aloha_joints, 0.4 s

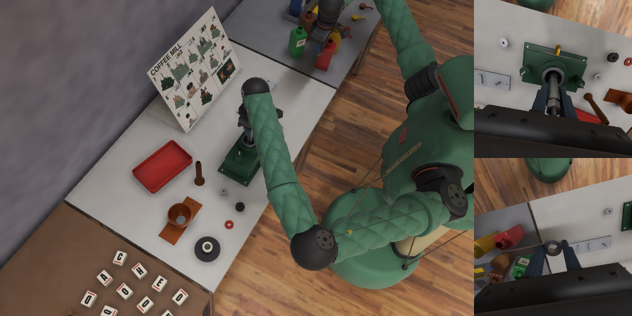R joints 116 67 -84 130 -62 106 -91, 509 -303 242, 0 0 -100, 38 93 0, 34. L joints 114 35 -97 106 110 -91 47, 715 68 183, 0 0 -100, 38 93 0, 21. Torso joints 479. Camera 691 897 1384, 4 -51 -86, -99 -15 4
[1.986, 0.615, -1.695, 1.842, 1.917, -1.590, 0.823, 0.19, 2.033, 1.176, -1.464, 2.272, -1.084, 1.846, -1.583, 0.30, 0.479]

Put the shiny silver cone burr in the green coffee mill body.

[1.978, 0.616, -1.697, 1.848, 1.909, -1.583, 0.827, 0.00, 2.033, 1.175, -1.464, 2.271, -1.083, 1.849, -1.582, 0.00, 0.479]
